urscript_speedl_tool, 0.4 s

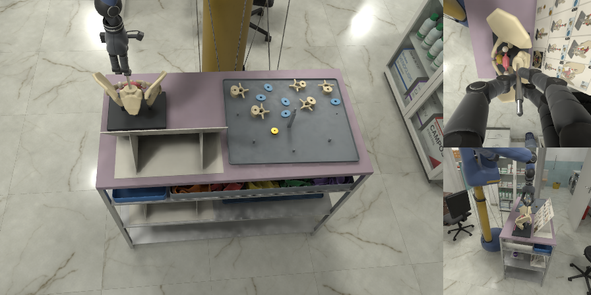R -279 979 885, 1 100 0, 5 0 -100, 0, tips 0 -11 176, 15 10 178, -15 3 175. Base. Camera 2159, 5 86 51, 100 -6 0

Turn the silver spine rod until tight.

speedl(in_tool([0.005, -0.009, 0.001, 0.01, -0.01, 1.39]), a=5)
rq_move(255)
set_thumb([0.000, 0.000, 0.000])
set_index([0.000, 0.000, 0.000])
set_middle([0.000, 0.000, 0.000])
set_base([0.000, 0.000, 0.000])
